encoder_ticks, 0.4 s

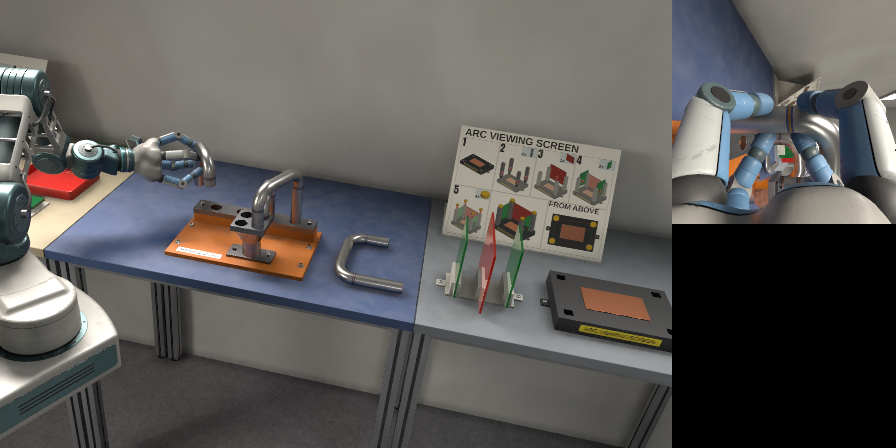R joints -82 40 48 109 74 -17 116, 621 222 1023, 89 -44 -12, -29 -75 60, 33, tips 0 -28 156, 31 0 156, 0 24 156, -27 0 155. Torso joints 592. Base. Camera -329 -876 1695, 71 49 -50, 61 -79 9
1120,2503,2592,3285,2894,1855,3365,33,0,-28,156,31,0,156,0,24,156,-27,0,155,592,0,0,2048

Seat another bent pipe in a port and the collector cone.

1150,2527,2600,3294,2891,1848,3375,19,0,-5,144,-6,-3,135,2,-8,135,4,-4,138,592,0,0,2048
